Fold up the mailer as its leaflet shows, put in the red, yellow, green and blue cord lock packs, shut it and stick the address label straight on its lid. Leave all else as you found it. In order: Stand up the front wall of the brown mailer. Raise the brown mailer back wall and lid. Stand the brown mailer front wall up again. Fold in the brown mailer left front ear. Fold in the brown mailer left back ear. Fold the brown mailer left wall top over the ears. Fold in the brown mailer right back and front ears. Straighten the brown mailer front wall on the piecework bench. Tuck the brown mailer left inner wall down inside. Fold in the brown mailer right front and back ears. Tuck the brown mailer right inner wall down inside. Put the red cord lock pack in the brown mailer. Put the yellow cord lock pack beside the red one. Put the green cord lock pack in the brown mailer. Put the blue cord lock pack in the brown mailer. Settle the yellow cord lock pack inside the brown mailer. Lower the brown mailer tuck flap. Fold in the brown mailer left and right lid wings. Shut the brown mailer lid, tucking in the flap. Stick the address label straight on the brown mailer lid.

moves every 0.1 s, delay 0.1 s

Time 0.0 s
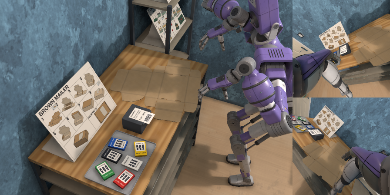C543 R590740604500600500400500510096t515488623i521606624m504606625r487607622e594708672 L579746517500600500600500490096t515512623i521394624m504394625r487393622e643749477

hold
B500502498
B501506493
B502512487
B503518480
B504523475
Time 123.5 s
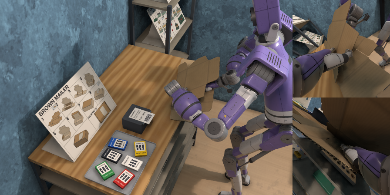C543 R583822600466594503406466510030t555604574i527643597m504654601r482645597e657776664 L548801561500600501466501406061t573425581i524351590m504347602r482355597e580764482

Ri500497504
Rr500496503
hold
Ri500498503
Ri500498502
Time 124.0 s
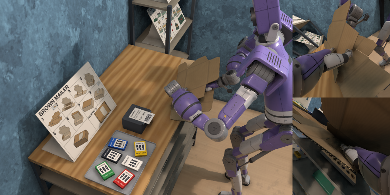C543 R583823600466594503406466510030t555604574i527644597m504654601r482645597e657776664 L548802561500600501466501406062t573425581i524351590m504346602r482355597e580764482

Ri500496504r501498503
hold
Ri500497503m502483515
Rr501496505
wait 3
Rm501483515
hold
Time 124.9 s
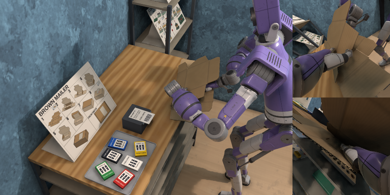C543 R583823600466594503406466510030t555604574i527644597m504654601r483645597e657776664 L548802561500600501466501406061t573425581i524351590m504346602r482355597e580764482

Ri500497504m501483516
Rm501482516r500496504
L498502499
Ri500498502 L496498499498502500500
L494494500498503500500
L490490502
Ri500497503 L487488503499502501500
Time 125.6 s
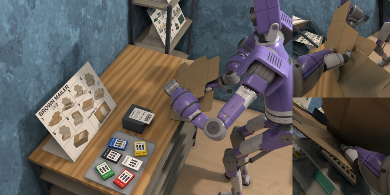C543 R583823600466594503406466510030t555604574i527644597m504653602r482645598e657776664 L546800561501600500464500407060t573425581i525353593m504347602r482355597e578764483

L483487504
L481488504
L481490504
Ri501497503 L481492504
Rm502483516 L479493505
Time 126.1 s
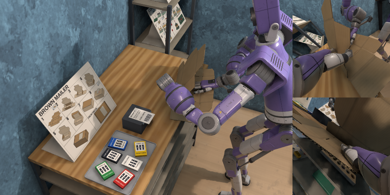C543 R583822600466594503406466510030t555604574i527643597m504653602r482645598e657776664 L538793563500600499463499407059t573425581i526356596m504347602r482355597e572762489

L479495505
Rr501497504 L479497505
Ri500497504 L479499505
L480501505
Rm502482517r501497503 L481503505
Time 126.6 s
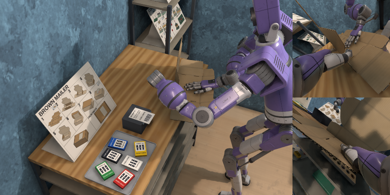C543 R583823600466594503406466510030t555604574i527643597m504654601r482645598e657776664 L526791565500600499463499407059t573425581i527356597m504347602r482355597e566759497

Ri500497503 L482505505
L485505504
L490503502
Rr500497503
hold
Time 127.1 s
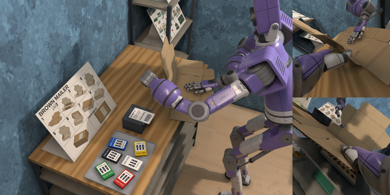C543 R583823600466594503407466510030t555604574i527643597m505654602r483645597e657776664 L518792567500600499462499407059t573425581i527356597m504347602r482355597e563757504

Rm501482516
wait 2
Rm501483515
L499501500
Rm502482515
hold
L499501501
Rm502481516
Rm502482516 L503498500500499500500
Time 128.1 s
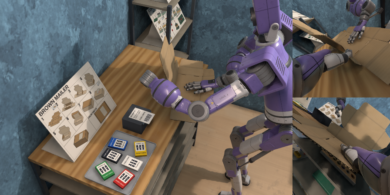C543 R583823600466594503406466510030t555604574i527643597m504653601r482645597e657776664 L518793567500600499463499407059t573425581i527356597m504347602r482355597e563757504

L510494499501499500500
Rr501497504 L515494498501499499500
Rm501482517 L518496497500499498500
L519498496499500497500
Rm501481517 L520500495499500495500
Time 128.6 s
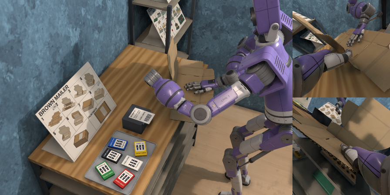C543 R583823600466594503406466510030t555604574i527643597m504654601r482645597e657776664 L524790567500600500464500407059t573425581i527356597m504347602r482355597e565759499

Rr500497503 L521503495498500494500
L521506496498500494500
L520508496498500494500t499500501
L520509496498501494500i502501501
Rm502481517 L520511497497501494500i502502502
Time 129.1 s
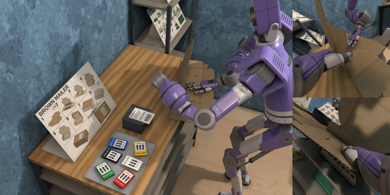C543 R583822600466594503407466510030t555604574i527643597m504653602r482645598e657776664 L536792564510599497465501406061t574427583i525355595m504347602r482355597e569761494

Ri500498503 L517513497497501494500t499498498i502503503
L515514498497500494500i501503504
L514514498497500495500i501504506
Ri500499502 L513513499497500496500
L511512499
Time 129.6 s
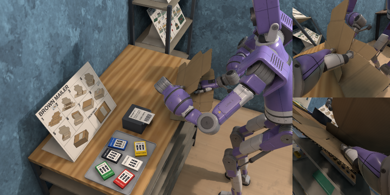C543 R583823600466594503407466510030t555604574i527644597m504654602r482645597e657776664 L545798562519598494465501406064t574429585i525354593m504347602r482355597e573764491

L508511499498501499500
Ri500498502 L507513499t499497499
Ri500497503 L507514499
Ri500498502r501498503 L506514499i503503504
Rr501498503 L506513500t499499500m502502503
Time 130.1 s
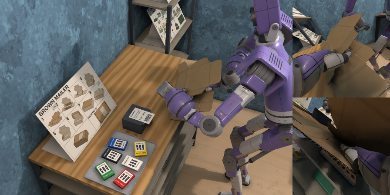C543 R583822600466594503407466510029t555604574i526643598m504653602r482645598e657776664 L550803561523597496466504406061t574426582i523355595m503345600r482355597e576766489

Ri501499501 L504510500495502501500t499500501m502503504
Rr501498502 Lm502504505
Ri501499500
hold
Ri500499500 L502505501
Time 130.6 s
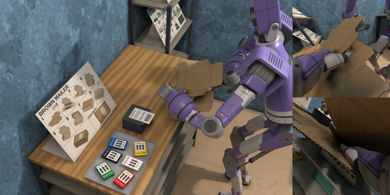C543 R583822600466594503407466510029t555604574i527643598m504653602r482645598e657776664 L551804561524597497466505406062t573426584i524354594m503344599r482355597e577767488

Ri500499499 L499500501
Ri501500498m502482516 L496495502
Ri501501497 L493492502
Ri501501496 L489488502497502503500m501502502
Ri501502496 L485486503499501505500i502502502
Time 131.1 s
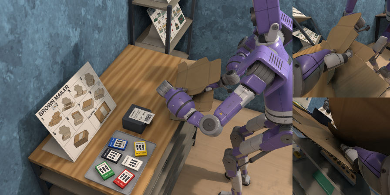C543 R583822600466594503407466510030t555604574i527643597m504653602r483645598e657776664 L550802562524597495465503406060t573426584i525356596m504346602r482355597e575766490

Ri500502495 L483486504500501506500t499500501i501501501
Ri499500500 L482486504501501506500t498501503i501501501
Ri499498503m502481517 L481487504501500506500t497502504
L481489504502500505500
Ri500499502m502480517 L480491504502500505500
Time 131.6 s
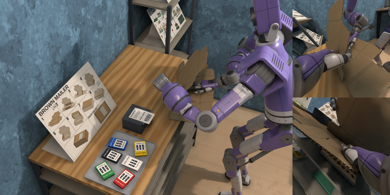C543 R583823600466594503406466510031t555604574i527645594m505654601r483645597e657776664 L541794563515599495464501407058t571426586i526359600m504348603r482355597e570762493

L504503499499500499500
Rr500497503
Ri500499502 Lm500500501
hold
hold
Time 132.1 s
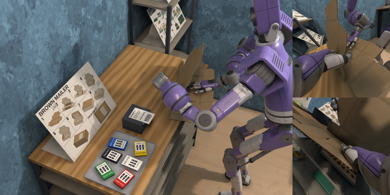C543 R583823600466594503406466510030t555604574i527644596m505654601r483645597e657776664 L539793564513599495464500407059t570428588i526360601m504348603r482355597e570762493

Ri500500501r500497503 L494499500501501502500
Rm501480518 L489497499501501503500
Ri500499501 L483495501502500504500
Ri500498502r500496503 L479495503502500505500
Ri500499500r500496504 L479497505502500505500
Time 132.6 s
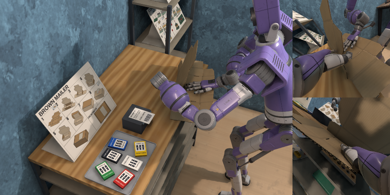C543 R583823600466594503406466510030t555604574i527644597m504654601r482645597e657776664 L535792564509600497464501407059t569427588i526360601m504348604r482355597e569761494

Ri500499501r500497503 L479498505502500505500
R503511500i500500499m502480517r500499502 L480500504501500504500
Rr500498502 L481501504501500503500
Ri501500499r500498503 L483503504
Ri501500499r500497503 L486504503500500501500
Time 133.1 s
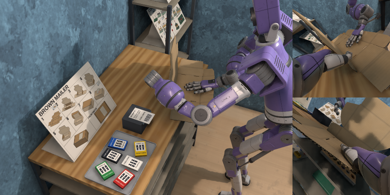C543 R583822600466594503407466510030t555604574i526643597m504653602r482644597e657776664 L524791566501600500464501407059t569428588i526360601m504348604r482355597e565759500

Ri501500498 L491503502
Ri501500498r500497504
Ri501501497r500496505
Ri501502496r500497504
Ri501502495m502481517r500497503 L499500499
